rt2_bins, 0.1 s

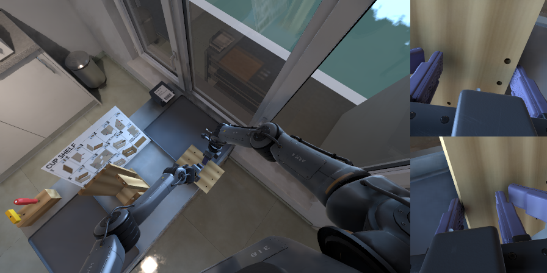R 393 -115 43, -19 38 -90, -39 81 43, 45. L 348 -23 41, 9 -18 -98, -43 88 -21, 91. Base. Camera 209 -21 1050, 30 -13 -94, -40 -92 0

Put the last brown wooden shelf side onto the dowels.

0 129 126 128 127 127 128 139 127 130 128 129 128 128 16 128 128 128
